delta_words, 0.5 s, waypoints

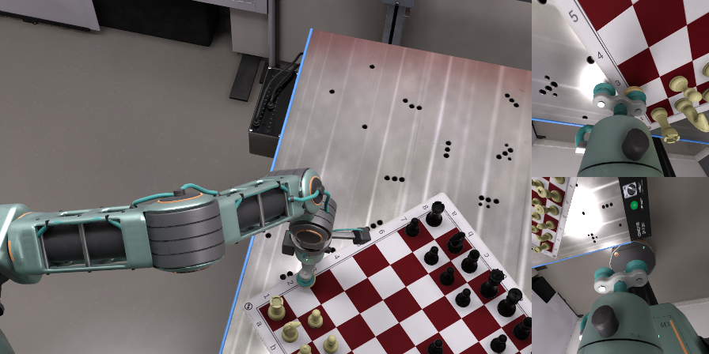R -113 1231 257, 0 100 0, -24 0 -97, 40. L 63 1478 637, -1 100 -2, -24 -3 -97, 0. Camera 1502, -1 87 49, 100 1 0

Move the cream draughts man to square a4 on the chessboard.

R right 0 L right 34 up 19 away 8 tipaway 3 tipright 1
